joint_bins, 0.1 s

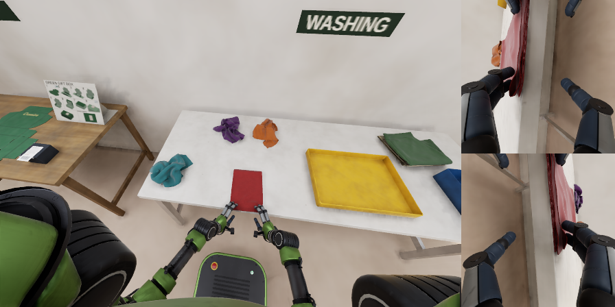R joints -7 -29 103 22 -56 -25, 394 -94 -24, 78 47 -41, 46 1 89, 75, tips 0 -46 145, 12 45 146, -12 47 146. L joints -25 -27 102 15 -51 -5, 392 36 -24, 78 -48 -41, -46 0 -89, 75, tips 0 46 145, 12 -45 147, -12 -46 147. Torso joints 642. Base. Head 8 52. Camera 105 10 861, 61 9 -79, 14 -99 0

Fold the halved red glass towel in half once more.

128 126 129 128 129 128 149 128 128 128 128 128 128 128 128 128 127 127 129 127 129 129 150 128 128 128 128 128 128 128 128 128 128 128 128 128 128 128
